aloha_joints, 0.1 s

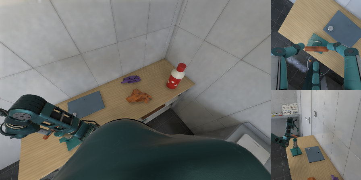R joints -48 35 124 38 -110 146, 335 393 351, 19 28 -94, 31 -93 -21, 68, tips 0 -43 152, 37 21 152, -36 21 152. Torso joints 744. Base. Camera 97 -23 826, 52 -18 -84, -32 -95 0
[-0.846, 0.619, 2.162, 0.662, -1.927, 2.540, 0.46, 0.000, -0.043, 0.152, 0.037, 0.021, 0.152, -0.036, 0.021, 0.152, 0.744, 0.000, 0.000, 0.000]

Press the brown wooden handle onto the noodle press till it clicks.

[-0.840, 0.624, 2.165, 0.677, -1.921, 2.546, 0.47, 0.000, -0.044, 0.152, 0.037, 0.021, 0.152, -0.038, 0.021, 0.152, 0.744, 0.000, 0.000, 0.000]
